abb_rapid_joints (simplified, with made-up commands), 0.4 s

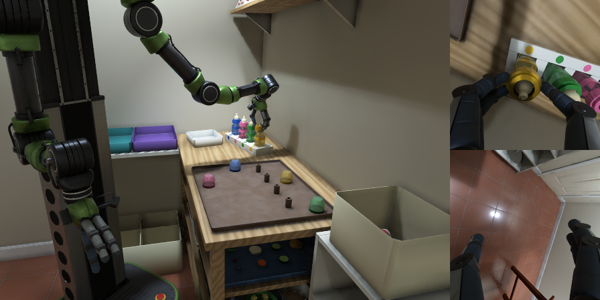R joints 14 -12 117 0 -103 0, 471 -319 907, 66 -17 -73, 71 -18 68, 126, tips 0 -75 146, 12 74 147, -12 74 147. L joints 62 36 63 -41 -100 -85, 302 785 949, 3 7 -100, -95 31 0, 46, tips 0 32 145, 12 -31 146, -12 -31 146. Torso joints 696. Base. Camera 994 -642 1350, -51 80 -32, 84 54 0
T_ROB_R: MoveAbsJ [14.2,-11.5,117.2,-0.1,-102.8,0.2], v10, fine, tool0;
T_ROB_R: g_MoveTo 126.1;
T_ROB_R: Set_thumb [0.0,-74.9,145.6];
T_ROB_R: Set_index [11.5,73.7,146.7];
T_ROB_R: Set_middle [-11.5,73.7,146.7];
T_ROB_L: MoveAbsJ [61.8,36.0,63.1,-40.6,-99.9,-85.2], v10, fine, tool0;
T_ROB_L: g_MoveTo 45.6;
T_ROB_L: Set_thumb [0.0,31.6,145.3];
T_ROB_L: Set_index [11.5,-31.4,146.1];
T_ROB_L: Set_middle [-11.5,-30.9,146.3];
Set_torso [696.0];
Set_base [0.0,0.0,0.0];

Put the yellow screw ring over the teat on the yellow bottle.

T_ROB_R: Set_index [11.5,73.6,146.8];
T_ROB_R: Set_middle [-11.5,73.6,146.8];
T_ROB_L: MoveAbsJ [62.1,37.1,60.8,-40.0,-99.4,-85.1], v30, fine, tool0;
T_ROB_L: g_MoveTo 30.9;
T_ROB_L: Set_thumb [0.0,20.1,143.1];
T_ROB_L: Set_index [11.5,-21.0,143.7];
T_ROB_L: Set_middle [-11.5,-21.8,144.6];
Set_base [0.0,-0.1,0.0];
